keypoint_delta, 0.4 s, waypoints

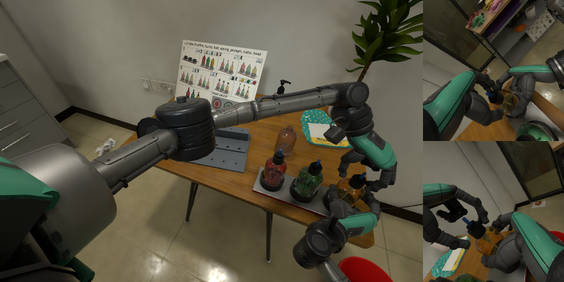R 342 466 253, 34 26 91, 94 0 -35, 54, tips 15 8 124, 24 77 125, 6 78 125, -10 43 56, -22 41 51. L 337 413 261, 2 100 0, -77 2 64, 40, tips 16 -20 124, 24 -76 125, 7 -74 125, -10 -40 61, -22 -40 55. Base. Head 27 39. Camera 1303, -4 71 71, 100 5 0

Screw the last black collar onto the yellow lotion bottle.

R500500500513500495486500505t501515499i499495499m500493498r500500499l501499501 L499501499499501489503501511t500500500i500501500m500500500r500500502l501500503 B500500500
